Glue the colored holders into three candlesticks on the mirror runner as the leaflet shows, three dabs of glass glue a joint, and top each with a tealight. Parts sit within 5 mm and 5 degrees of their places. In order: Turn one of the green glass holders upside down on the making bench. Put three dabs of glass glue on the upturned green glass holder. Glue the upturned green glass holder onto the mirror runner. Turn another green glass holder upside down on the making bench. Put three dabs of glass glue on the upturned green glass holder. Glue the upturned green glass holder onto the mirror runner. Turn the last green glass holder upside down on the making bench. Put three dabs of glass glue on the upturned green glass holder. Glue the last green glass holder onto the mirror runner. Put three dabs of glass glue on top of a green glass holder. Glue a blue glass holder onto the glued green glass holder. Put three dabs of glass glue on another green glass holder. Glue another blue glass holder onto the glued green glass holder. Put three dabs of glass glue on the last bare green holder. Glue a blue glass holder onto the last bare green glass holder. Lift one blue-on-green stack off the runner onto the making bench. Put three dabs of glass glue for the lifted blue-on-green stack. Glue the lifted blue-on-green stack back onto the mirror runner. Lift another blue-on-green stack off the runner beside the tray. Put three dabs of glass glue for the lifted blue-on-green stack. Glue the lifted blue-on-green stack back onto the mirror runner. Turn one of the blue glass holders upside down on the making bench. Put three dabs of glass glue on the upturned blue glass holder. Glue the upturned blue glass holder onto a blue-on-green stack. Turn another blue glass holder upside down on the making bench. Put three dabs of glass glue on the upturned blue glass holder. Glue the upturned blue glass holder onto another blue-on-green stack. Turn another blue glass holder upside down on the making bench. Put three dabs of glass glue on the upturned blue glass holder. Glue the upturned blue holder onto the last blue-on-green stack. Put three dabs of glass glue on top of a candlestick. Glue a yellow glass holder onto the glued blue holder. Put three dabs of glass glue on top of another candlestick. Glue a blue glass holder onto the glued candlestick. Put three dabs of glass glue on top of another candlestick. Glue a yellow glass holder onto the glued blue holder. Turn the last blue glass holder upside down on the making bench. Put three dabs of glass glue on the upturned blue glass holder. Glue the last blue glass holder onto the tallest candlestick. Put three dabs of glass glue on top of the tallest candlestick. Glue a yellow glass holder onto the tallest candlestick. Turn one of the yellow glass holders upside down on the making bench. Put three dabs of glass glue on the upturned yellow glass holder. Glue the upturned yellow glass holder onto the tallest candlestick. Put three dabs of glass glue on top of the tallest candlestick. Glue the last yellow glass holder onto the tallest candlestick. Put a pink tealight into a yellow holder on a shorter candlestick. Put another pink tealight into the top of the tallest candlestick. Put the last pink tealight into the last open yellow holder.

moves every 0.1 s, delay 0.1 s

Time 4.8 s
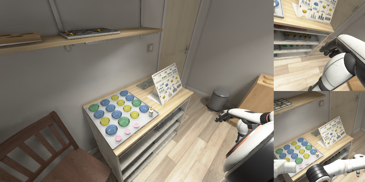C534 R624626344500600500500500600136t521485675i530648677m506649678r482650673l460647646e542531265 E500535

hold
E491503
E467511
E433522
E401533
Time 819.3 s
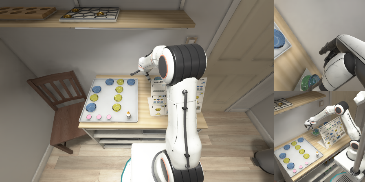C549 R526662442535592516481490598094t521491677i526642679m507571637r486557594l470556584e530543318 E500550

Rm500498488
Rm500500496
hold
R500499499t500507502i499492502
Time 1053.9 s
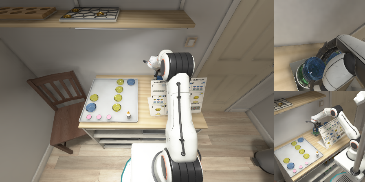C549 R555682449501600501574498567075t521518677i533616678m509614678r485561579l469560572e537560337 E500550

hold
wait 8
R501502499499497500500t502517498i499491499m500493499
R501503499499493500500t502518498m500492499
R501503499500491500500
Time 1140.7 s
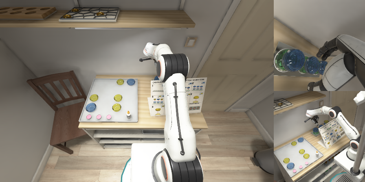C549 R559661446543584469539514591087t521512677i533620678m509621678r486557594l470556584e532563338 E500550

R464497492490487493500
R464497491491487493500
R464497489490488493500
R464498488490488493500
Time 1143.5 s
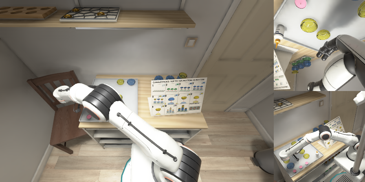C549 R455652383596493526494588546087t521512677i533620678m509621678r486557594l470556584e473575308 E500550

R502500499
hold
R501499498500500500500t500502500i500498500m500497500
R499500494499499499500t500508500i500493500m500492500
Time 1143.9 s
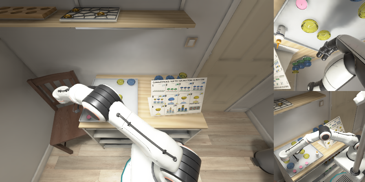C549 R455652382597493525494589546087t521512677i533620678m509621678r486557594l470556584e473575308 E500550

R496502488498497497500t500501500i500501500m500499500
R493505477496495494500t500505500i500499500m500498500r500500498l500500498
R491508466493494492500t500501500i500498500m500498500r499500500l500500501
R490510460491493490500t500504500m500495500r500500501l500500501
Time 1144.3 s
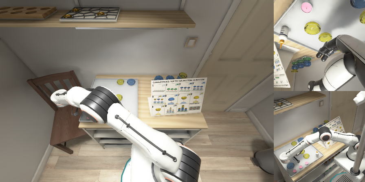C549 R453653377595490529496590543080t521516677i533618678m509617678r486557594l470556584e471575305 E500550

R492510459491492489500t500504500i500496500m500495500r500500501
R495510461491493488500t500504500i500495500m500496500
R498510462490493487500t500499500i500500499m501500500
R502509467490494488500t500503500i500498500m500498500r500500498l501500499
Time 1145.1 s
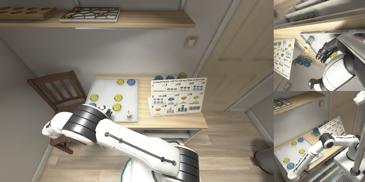C549 R449661348578472556523596516066t521523677i533610678m509610678r486557593l470555585e463578290 E500550

R512507487489495489500m500501500l500500501
R512506489489495489500m500501500
R512505491489494489500
R512505493488494489500
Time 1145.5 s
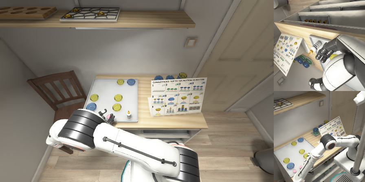C549 R453664343566469568540592503064t521524677i533609678m509610678r486557594l470556585e462578286 E500550

R513504495488495489500
R514505497488495489500
R513505498488495490500
R513504498488495490500
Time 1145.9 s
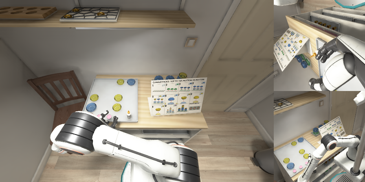C549 R458667341554472579555583491064t521524677i533609678m509610678r486557594l470556585e462576284 E500550

R513504499488494490500
R514505499487494490500
R513504500487495489500
R512504501488495490500
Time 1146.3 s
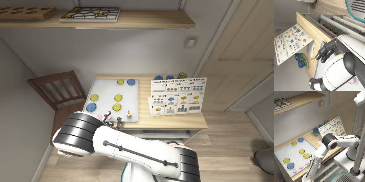C549 R463670341542481589569570482064t521524677i533609678m509610678r486557594l470556585e463574282 E500550

R513505501488495490500
R513505500487495490500
R514505500487495490500
R514505500487495490500
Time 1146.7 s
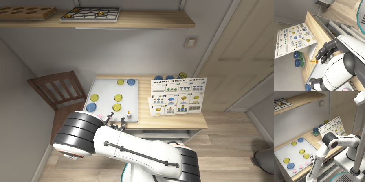C549 R467673342532492594581554477064t521524677i533609678m509610678r486557594l470556585e464572282 E500550

R513505500487495489500
R513506500487495490500
R514506500487495490500
R515505499487495490500
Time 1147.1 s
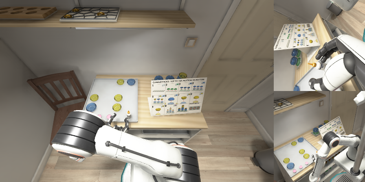C549 R472676342524507597590535475064t521524677i533609678m509610678r486557594l470556585e466570281 E500550

R515505499487495490500
R515506499487495490500
R515507498488496490500
R513506499489496491500
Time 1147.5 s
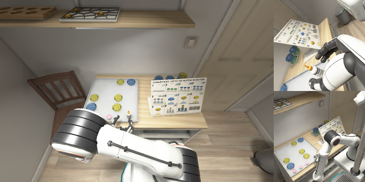C549 R478680342518523596596515478064t521524677i533609678m509610678r486557594l470556585e467567281 E500550

R512505500490497492500
R509503500493498495500
R506502499496499497500
hold
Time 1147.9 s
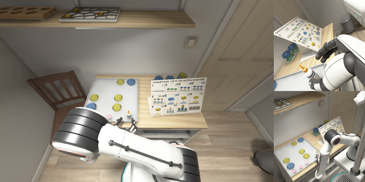C549 R483683341516535592598501482064t521524677i533609678m509610678r486557594l470556585e468566281 E500550

hold
hold
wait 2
R502500501
hold
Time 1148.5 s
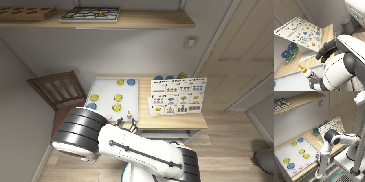C549 R483683341516536592598500482064t521524677i533609678m509610678r486557594l470556585e468566281 E500550

hold
hold
R501501502
R501503505
R502505509
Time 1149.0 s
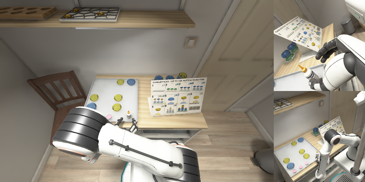C549 R484684342516536592598500482064t521524677i533609678m509610678r486557594l470556585e468566282 E500550

R503506511
R503507513
R503507514
R503508514
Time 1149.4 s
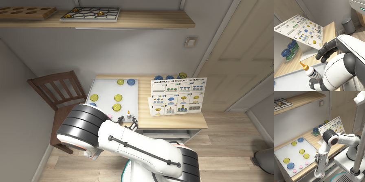C549 R484687347517535592598500482064t521524677i533609678m509610678r486557594l470556585e467569285 E500550

R502507513
R502506511
R503505509
R502504508
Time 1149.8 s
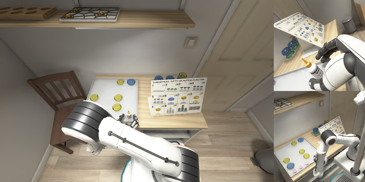C549 R485690352517535592598500482064t521524677i533609678m509610678r486557594l470556585e466572290 E500550

R502504508
R502503506
R501501503
R501499501
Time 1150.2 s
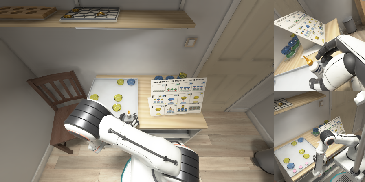C549 R485692355517535592598500482064t521524677i533609678m509610678r486557594l470556585e466573292 E500550

hold
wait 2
Rt500505500i500495500m500495500
hold
Rt500505500i500495500m500495500
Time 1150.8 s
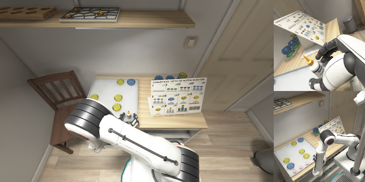C549 R486692356516536592598500482062t521525677i533608678m509609678r486557594l470556585e466573293 E500550

Rt500505500i500495500m500495500
Ri500495500m500495500
Rt500504500i500495500m500495500
Rt500505500i500495500m500495500
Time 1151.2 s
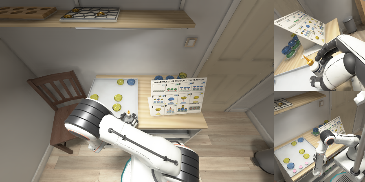C549 R486692356516536592598500482048t521531677i533601678m509601678r486557594l470556585e466573293 E500550

Rt500505500i500495500m500495500
Rt500505500i500495500m500495500
Rt500505500i500495500m500495500
Rt500505500i500495500m500495500
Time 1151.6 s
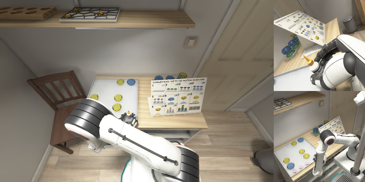C549 R486692356516536592598500482037t522537677i533594678m509595678r486557594l470556585e466573293 E500550

Rt500505500i500495500m500495500
Rt500501500i500495500m500495500
Rt500503499i500499500m500499500
Rt500507498i500498499m500499499r500501496l500500497
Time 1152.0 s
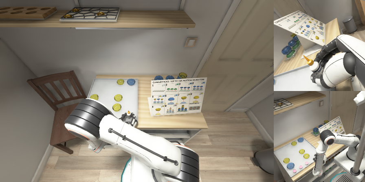C549 R486692356516536592598500482029t522539677i534589679m509590678r486557594l470556585e466573293 E500550

Ri500499499r500500496l501500496
Rt500508499i500496499m500497499r500500496
Rm500496499r500500496l501501496
hold
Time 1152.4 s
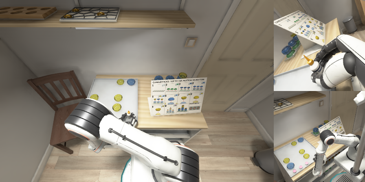C549 R486692356516536592598500482028t521541677i534590678m509591678r486557590l470556581e466573293 E500550

Ri499496499r500501496l500501497
hold
Rr500501497l500501498
hold
hold
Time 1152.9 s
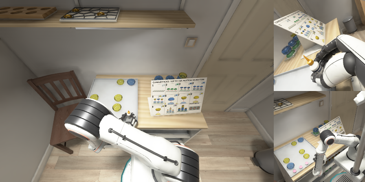C549 R486692356516536592598500482028t521541677i534589678m509591678r486558584l470558577e466573293 E500550

R500496500
R501491500
R501484499
R501478499500500500500
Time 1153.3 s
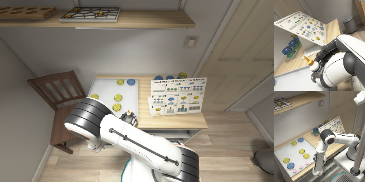C549 R486689356516536592598500483028t521541677i534589678m509591678r486558584l470558576e467572292 E500550

R501474499501501501500
R500475501502502502500
R501479506505503504500t502507498r499501499
R502484512507505507500
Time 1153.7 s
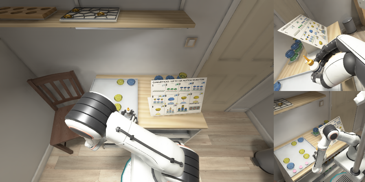C549 R485679356517535592598503481028t521541677i534589678m509591678r486558584l470558576e472563291 E500550

R503490517509507509500
R504494520511508511500
R505496521512508511500
R505496520511508511500
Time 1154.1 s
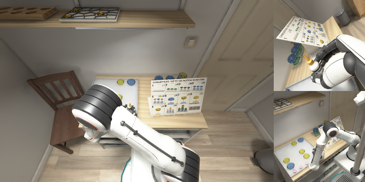C549 R487674364523524594594520472028t522541677i534589678m509590678r486559584l470558576e476561295 E500550

R505495520511508511500
R506495521511508511500
R507495520510508510500
R507494521511509511500
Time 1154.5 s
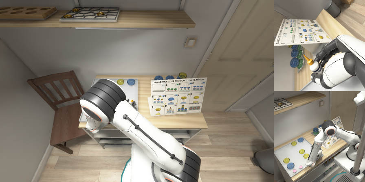C549 R489672373532512594585540466028t522541677i534589678m509590678r486559583l470558576e478562301 E500550

R507494521511509511500
R507495521511509510500
R507496520511509510500
R508496520511509510500
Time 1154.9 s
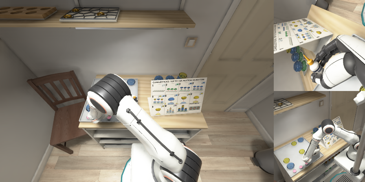C549 R493669382544503590572559463028t522541677i534589678m509590678r486559583l470558576e481563308 E500550

R509495521511510510500
R509496520510510509500
R510496520510510509500
R510495520511509509500
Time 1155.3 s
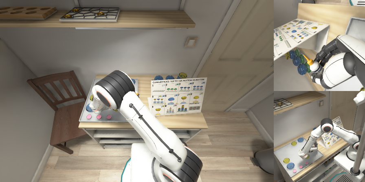C549 R497667391558496581557574464028t522541677i534589678m509590678r486559583l470558576e484564314 E500550

R510494520511509509500
R510495521511510509500
R511495522511510509500
R511496522511510509500
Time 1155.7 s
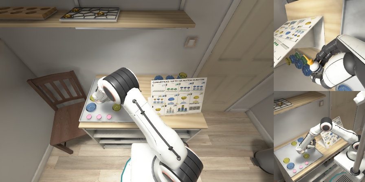C549 R502665400571491570540586470028t522541677i534589678m509590678r486559583l470558576e488566319 E500550

R512496521510510508500
R513496521511510508500
R514496522511510508500
R515496523511509508500
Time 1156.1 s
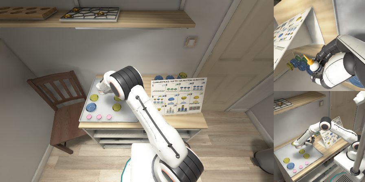C549 R508664409583490555525595480028t522541677i534589678m509590678r486559583l470558576e492569325 E500550

R517495523512509508500
R519495523513509508500
R520494523513509508500
R521494523513509508500
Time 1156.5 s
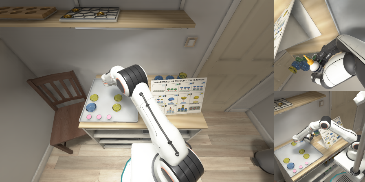C549 R516662419591492540511599495028t522541677i534589678m509590678r486559583l470558576e497571331 E500550

R523494523512508507500
R525494524513508507500
R527494525514508507500
R530493525514507506500
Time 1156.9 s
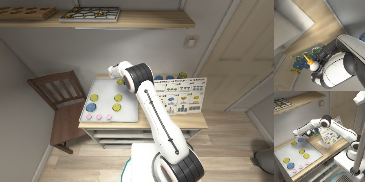C549 R526660429597495525501599514028t522541677i534589678m509590678r486559583l470558576e503573336 E500550

R532492523515506505500
R534490523516506505500t500506499
R536490523516506505500
R537491521515505505500
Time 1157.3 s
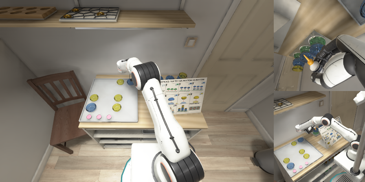C549 R540657439599499513496593537028t522541677i534589678m509590678r486559583l470558576e510574339 E500550

R539491520516503505500
R542490519517503504500
R544492517516502504500
R546493517516501505500
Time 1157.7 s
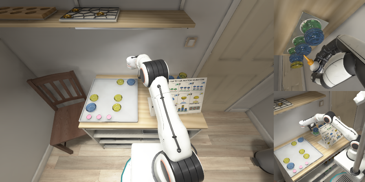C549 R558654448600503505494581559028t522541677i534589678m509590678r486559583l470558576e518572341 E500550

R547494516517500505500
R547496514517499506500
R545499512515498507500
R541501509513497506500
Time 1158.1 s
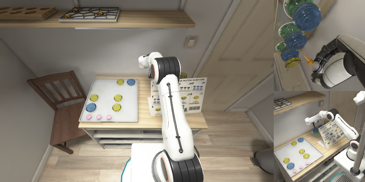C549 R578652455599511505489563577028t522541677i534589678m509590678r486559583l470558576e529568341 E500550

R533506505510497505500
R522509502507498504500
R511513500504498502500
R504516499
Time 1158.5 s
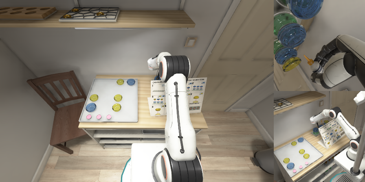C549 R590656458598517509484550585028t522541677i534589678m509590678r486559583l470558576e536566341 E500550

R500516498500499500500
R499514499
R499511498
R499509497
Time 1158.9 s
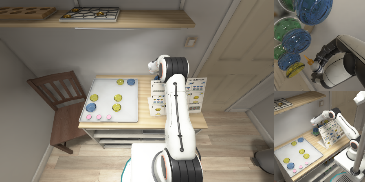C549 R590663458598517510483550585028t522541677i534589678m509590678r486559583l470558576e537569343 E500550

R499504497
hold
hold
hold
hold
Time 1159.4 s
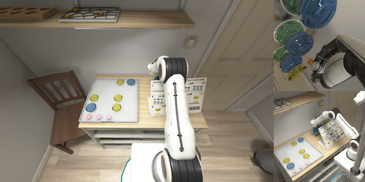C549 R590665457598517510482550585028t522541677i534589678m509590678r486559583l470558576e537570343 E500550

hold
R500499498
hold
R500499498
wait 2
Rt500508498m499495498
Rt500512497i499494498m499493497r500501499l500500499
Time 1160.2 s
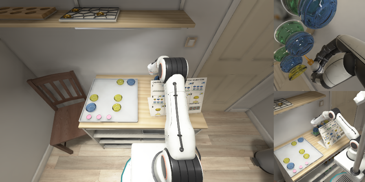C549 R590665457598517510482550585028t522541677i534589678m509590678r486559583l470558576e537570343 E500550

Rt500514497i499493498r500501498l500501498
Rm500493497r500501497l500501497
Rr500501497
hold
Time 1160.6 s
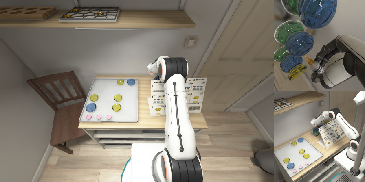C549 R590665457598517510482550585027t522541677i534589678m509590678r486560581l469559574e537570343 E500550

hold
R501500498
R502501497
R501501496
R500501497
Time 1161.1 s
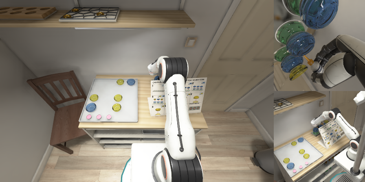C549 R590666456598517510482550585027t522541677i534589678m509590678r486560580l469559573e537570343 E500550

R499501498
R499501498
hold
hold
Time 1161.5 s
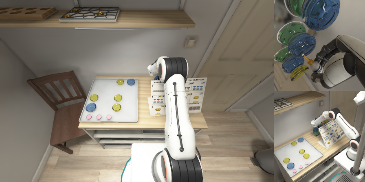C549 R590667456598517510482550585027t522541677i534589678m509590678r486560580l469559573e537570343 E500550

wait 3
R501496499t501512497m500494498r499501499l500500499
R502494500t501510498i499495499m500495499
R501494502t500509498
R498496505t500508498i499496499m500496498l501500500
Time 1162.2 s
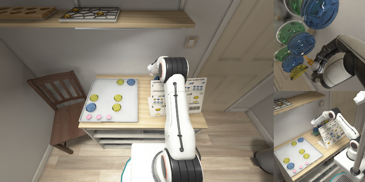C549 R590665456598517510482550585027t522541677i534589678m509590678r485561579l468559572e537569343 E500550

R493498508l501500501
R490501509501501500500t500507498r500500501
R491501507r500500502l501499502
R494501504i500497499m499496499
